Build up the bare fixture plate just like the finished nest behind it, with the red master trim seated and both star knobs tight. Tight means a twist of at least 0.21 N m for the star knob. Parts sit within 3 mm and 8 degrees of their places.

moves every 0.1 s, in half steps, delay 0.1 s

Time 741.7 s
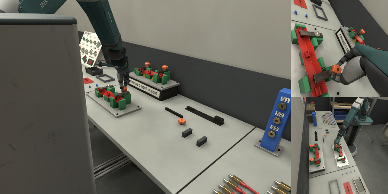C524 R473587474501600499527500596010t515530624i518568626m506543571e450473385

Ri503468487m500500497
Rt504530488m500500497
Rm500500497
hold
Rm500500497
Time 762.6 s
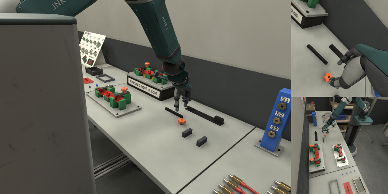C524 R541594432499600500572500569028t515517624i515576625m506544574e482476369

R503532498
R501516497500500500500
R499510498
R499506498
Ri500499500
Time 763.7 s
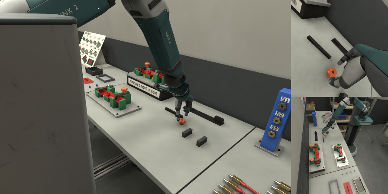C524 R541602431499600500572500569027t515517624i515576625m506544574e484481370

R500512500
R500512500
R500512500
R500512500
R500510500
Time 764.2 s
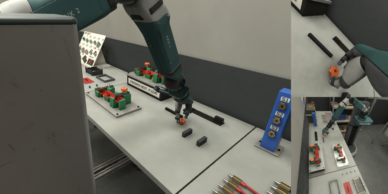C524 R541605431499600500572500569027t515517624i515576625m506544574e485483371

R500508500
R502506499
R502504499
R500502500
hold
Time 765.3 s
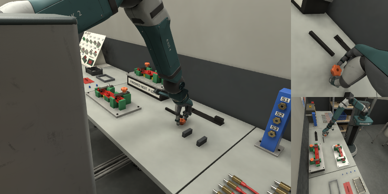C524 R541607431500600500572500569022t515520624i515572625m506544574e485484372

Rt500503500i500495500
Rt500503500i500495500
Rt500503500i500495500
Rt500503500i500495500
Rt500499500i500499500
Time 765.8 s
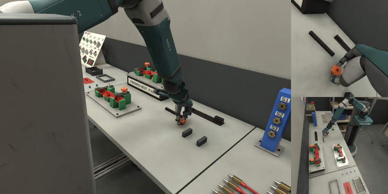C524 R541607431500600500572500569015t516524624i515566626m506544574e485484372

Rt500503500i501496499m500500499
Rt500506499i501494498m500500497
hold
Rt500507499i500494499m500500497
Rm500500497
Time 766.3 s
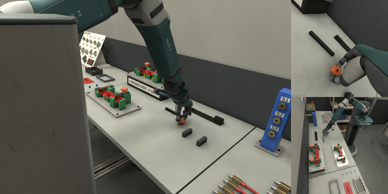C524 R541607431500600500572500569014t515525624i516564625m506544571e485484372

Rm500500497
Rm500500497
hold
Rm500500497
R500496500
R500488500
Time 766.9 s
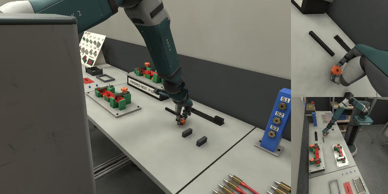C524 R541607431500600500572500569014t515525624i515564626m507544566e485484371

R500470500m500501498
R497452502
R484430512500496500500
R463418524500492500500
R441430541500486500500
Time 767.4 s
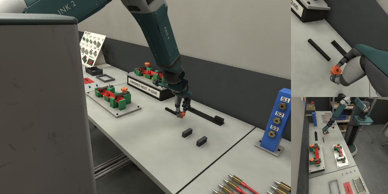C524 R538593433500600500570500571014t515525624i515565626m507545564e480474369

R424454556500482500500
R418466566500482500500
R416466567500482500500
R416466567500480500500
R418470566500480500500
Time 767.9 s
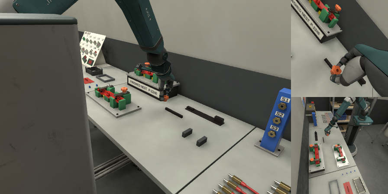C524 R516582450501600500556500583014t515525624i515565626m507545564e468468372

R418474566498482501500
R414472563499482503500
R410472564501482502500
R406474566500480500500
R410486568500480500500
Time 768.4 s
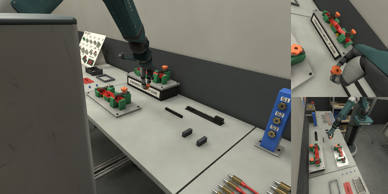C524 R497576464500600500544500590014t515525624i515565626m507545564e458466376

R413496573500482500500
R415502577501484502500
R418502577501484502500
R419502576502484499500
R422502573502484499500
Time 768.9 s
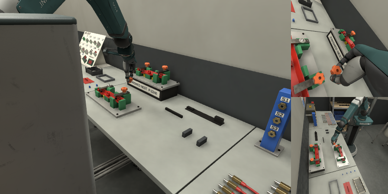C524 R476576483500600499529501596014t515525624i515565626m507545564e450473385

R418508570502484499500
R415516570500484500500
R413520569500484500500
R415520565502486499500
R425526555503488501500
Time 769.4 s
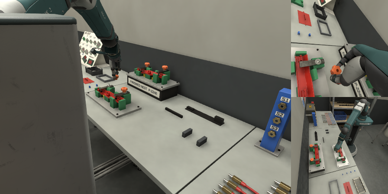C524 R455580500500600499515501599014t515525624i515565626m507545564e442485395

R443532542503492501500
R470532524
R489524509500498500500
R497516499
R499510498
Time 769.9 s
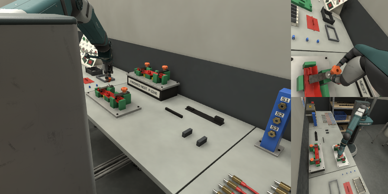C524 R448586506500600499511501599014t515525624i515565626m507545564e439494399

hold
R500502500
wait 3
R501502497
hold
R501504497
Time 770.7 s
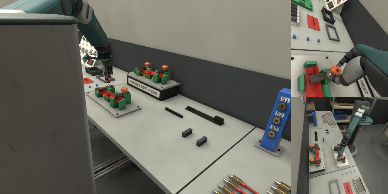C524 R447587506500600500511500599014t515525624i515565626m507545564e439494399

R502504499
R502506499
R502506499
hold
R500504500
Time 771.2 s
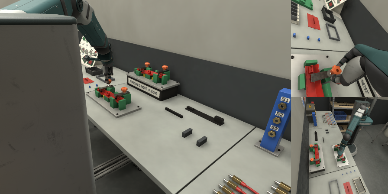C524 R448589505500600500511500599014t515525624i515564626m507545564e439495399

R500504500
R502504499
R502504499
R500502500
R498504501
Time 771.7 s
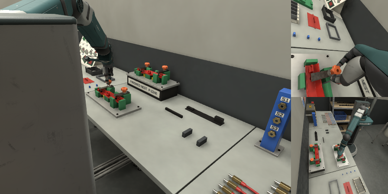C524 R448589505500600499511501599014t515525624i515565626m507545564e439495399

hold
R501504502
R500504500
R502504499
R502498499
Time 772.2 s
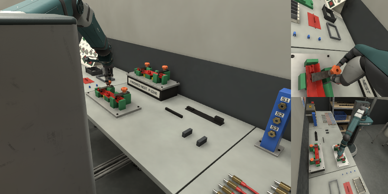C524 R448590506500600500511500599014t516525624i515565626m507545564e439496399

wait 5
Rt500504499i500497499m500500501
Rt500496500i500504500m500500502
Rt498495500i501505500m500500503
Rt493497500i507503500m500500503
Rt487502500i513498500
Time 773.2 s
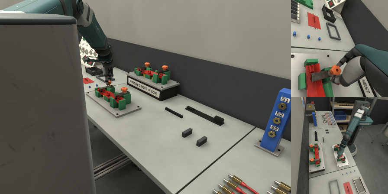C524 R448590506500600499511500599019t515522624i516569626m507545567e440496399

Rt484506500i515493500m500500502
Rt488508500i511492500m500500502
Rt496508500i504492500
Rt503509500i497491499
Rt507510500i494491498m500500501
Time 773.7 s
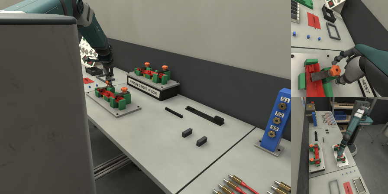C524 R448590506500600499511501599007t498530625i532560626m507545570e439496399

Rt507505500i495493498
Rt507504500i495494498
Rt508503500i495495498m500500501
Rt509503499i494495498
Rt510503499i493496498
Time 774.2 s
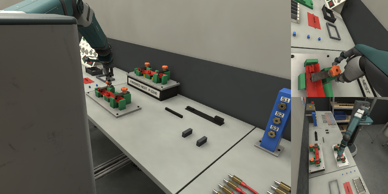C524 R448590506500600500511500599007t502530625i528560626m507545571e439496399

Rt511504498i492495497
Rt511505498i492494497
Rt510506499i493493498
Rt509507498
Rt504499500i497501500
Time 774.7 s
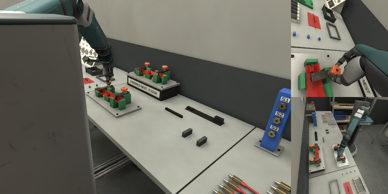C524 R448590506500600499511500599014t513526625i517565626m507545571e439496399

Rt502496500i499504500
Rt501495500i500504500
Rt496497500i504503500
Rt489500500i510500500
Rt484505500i515495500
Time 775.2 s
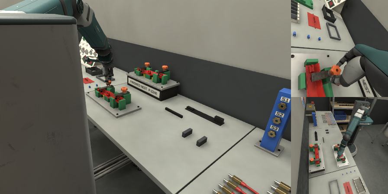C524 R448590506500600499511501599020t511521625i520569626m507545571e439496399

Rt486508500i514492500
Rt493509500i507492499
Rt501509500i499492499
Rt506510499i495491498
Rt508506500i495492499
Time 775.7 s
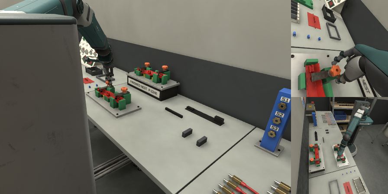C524 R448590506500600499511501599006t499531625i531560626m507545571e439496399

Ri495493498
Rt508503500i495494498
Rt509503499i494495497
Rt510504499i493495498
Rt511504499i492495498
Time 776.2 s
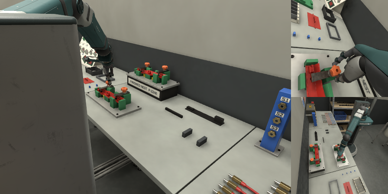C524 R448590506500600500511500599008t503530625i528561626m507545571e439496399

Rt511505499i492495498
Rt511506498i493494497
Rt509507498i494493497
Rt505499500i496500500
Rt503497500i498502500
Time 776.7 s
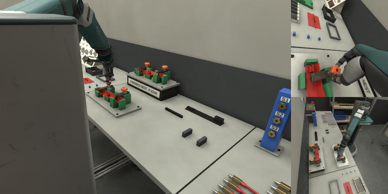C524 R448590506500600499511501599014t514526625i516565626m507545571e439496399

Rt502495500i500504500
Rt499496500i502503500
Rt492499500i508501500
Rt486504500i514497500
Rt484508500i515493500
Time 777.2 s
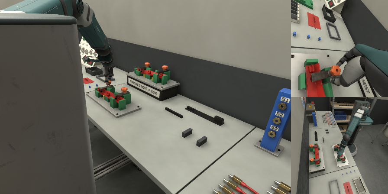C524 R448590506500600499511501599020t511521625i520569626m507545571e439496399

Rt489508500i510492500
Rt497509499i502492499
Rt505509499i496491498
Rt507509499i494491498
Rt508505500i495493498
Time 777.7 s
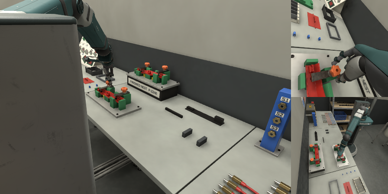C524 R448590506500600499511501599005t499532624i531560626m507545571e439496399

Rt507504500
Rt507504500i495494498
Rt507504500
Rt507504500i495494498
Rt507505500i495494498
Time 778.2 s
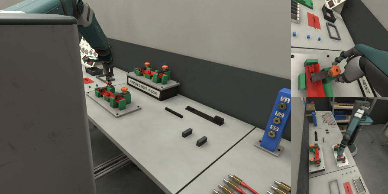C524 R448590506500600500511500599008t502530625i529561626m507545571e439496399

Rt507505499
Rt507505499i496494498
hold
Rt501498500i500500499
Rt498496500i502503499
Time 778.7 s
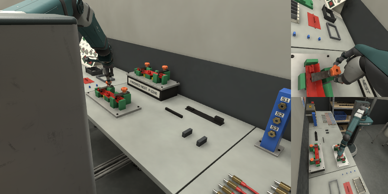C524 R448590506500600500511500599011t505528625i525563626m507545571e439496399

hold
Rt497498500i503501500
Rt495501500i504498500
Rt494504500i505496500
Ri505496500
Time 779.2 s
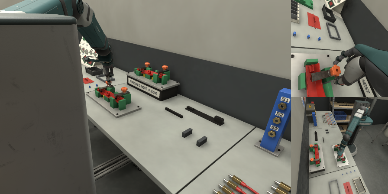C524 R448590506500600499511501599014t500525625i530564626m507545571e439496399

Rt500506500i501495500
Rt504508500i496493499
R500502500t507509499i494491498
Rt508505500
Ri496494499
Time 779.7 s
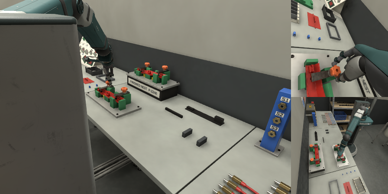C524 R448590506500600500511500599003t500533625i530558626m507545571e439496399

hold
hold
hold
Ri497494498
hold
Ri496495498
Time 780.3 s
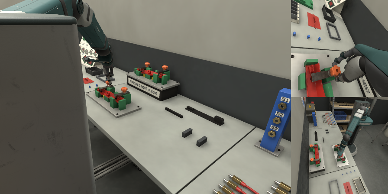C524 R448590506500600500511500599005t501532625i529559626m507545571e439496399

Rt506504500
Rt505506499i497494498
R502500499t502502500i500497499
Rt498498500i503501500
Rt496496500i503503500
Rt500494500i499505500
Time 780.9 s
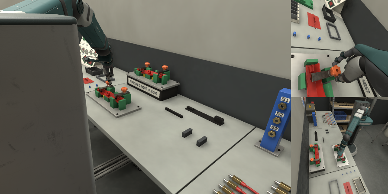C524 R448590506500600499511501599008t499530625i531561626m507545571e439496399

Rt507492500i493507500
Rt514493500i488507500
Rt515495500i487505500
Rt499501500i501500500
Rt502500500i497502499m500499502
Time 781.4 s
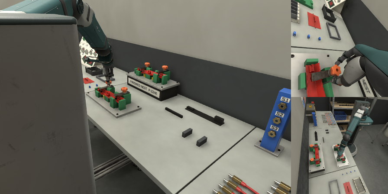C524 R448590505500600499511501599020t513522625i518569626m507545571e439496399

Rt503500499i497502499m500499503
hold
Rt503507500i497498500
Rt501505500i499496500
Rt500499500i499496500
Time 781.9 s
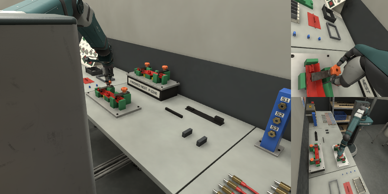C524 R448590505500600499511501599018t515524625i516570625m507544574e439496399

Ri499495500
Rt500504499i500498499
Rt501509499i501495499m500500498
Rt501508499i501497499m500500497
hold
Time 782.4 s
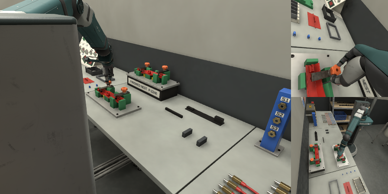C524 R448590505500600499511501599016t515524624i515567625m507544572e439496399

Rt500505499i500496499m500500497
Rm500500497
Rt500506499m500500497
Ri501495499m500500497
hold
Rt500507499m500500498
hold
